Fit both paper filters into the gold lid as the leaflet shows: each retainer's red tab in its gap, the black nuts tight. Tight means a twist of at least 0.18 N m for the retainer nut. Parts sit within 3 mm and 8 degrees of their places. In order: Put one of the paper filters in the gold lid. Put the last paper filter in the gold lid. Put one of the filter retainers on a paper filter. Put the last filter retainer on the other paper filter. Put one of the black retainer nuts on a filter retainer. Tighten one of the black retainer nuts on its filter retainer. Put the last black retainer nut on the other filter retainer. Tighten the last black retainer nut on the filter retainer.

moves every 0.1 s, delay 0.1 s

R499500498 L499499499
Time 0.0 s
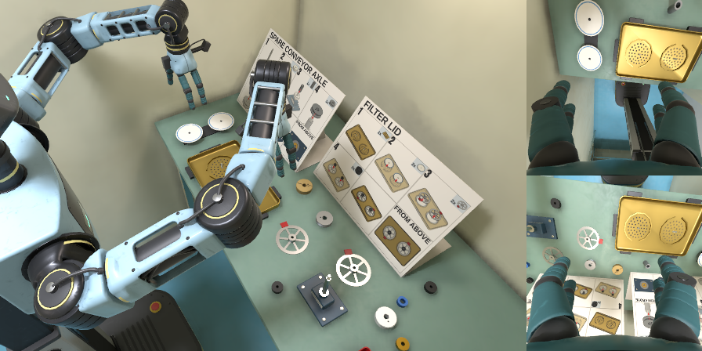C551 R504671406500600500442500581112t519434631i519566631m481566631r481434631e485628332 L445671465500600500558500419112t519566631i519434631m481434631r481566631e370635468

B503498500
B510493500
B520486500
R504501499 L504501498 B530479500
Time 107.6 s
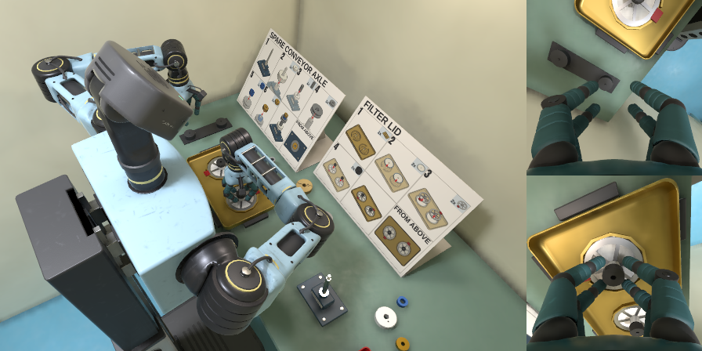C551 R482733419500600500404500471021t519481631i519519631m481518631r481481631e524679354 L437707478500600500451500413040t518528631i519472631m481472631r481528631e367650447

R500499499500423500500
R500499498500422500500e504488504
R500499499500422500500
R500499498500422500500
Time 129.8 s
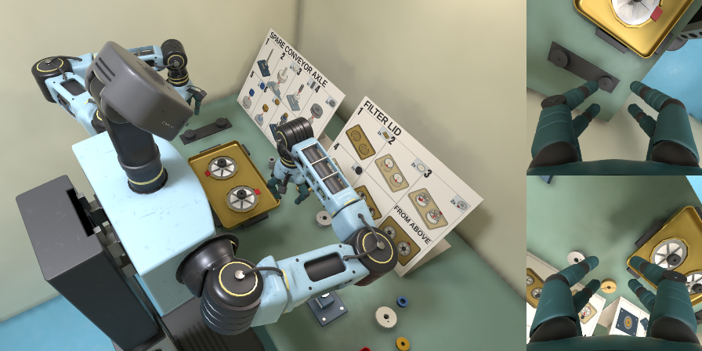C551 R517706401501600500405500531040t519472631i519528631m481528631r481471631e549664332 L437707478500600500451500413040t518528631i519472631m481472631r481528631e367650447

hold
hold
hold
hold
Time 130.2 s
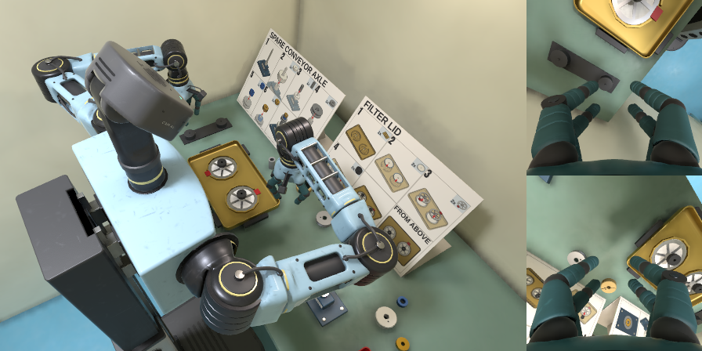C551 R517706401501600500405500531040t519472631i519528631m481528631r481471631e549664332 L437707478500600500451500413040t518528631i519472631m481472631r481528631e367650447

done
